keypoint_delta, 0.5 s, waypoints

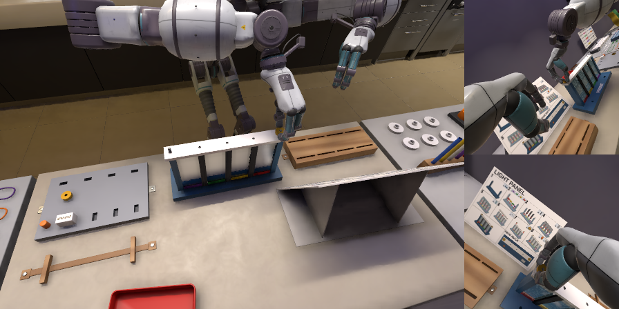R 156 472 483, 2 100 -2, 33 -2 -94, 18, tips 22 37 153, 31 73 154, 6 78 155. L 350 426 652, -17 89 -42, 34 45 83, 31, tips 21 -32 153, 30 -83 155, 6 -84 155. Camera 669, 2 78 63, 100 -2 0

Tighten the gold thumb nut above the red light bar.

R504500499511500480474501515t503519495i498488497m500486495 L500499500499501500499501500t500500500i500500500m500500500
